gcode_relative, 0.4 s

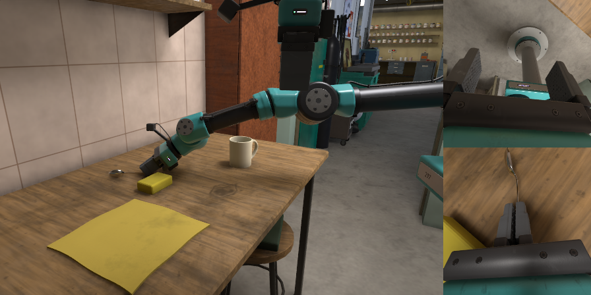R 993 -113 23, 77 31 -55, 38 -93 1, 3. L 573 247 344, 0 0 -100, 0 -100 0, 94. Camera 596 718 382, 17 -94 -31, -98 -18 0

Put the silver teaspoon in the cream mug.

T1 G91 G1 X-0.2 Y0.0 Z6.7 A0.0 B0.0 C0.0 S4.2
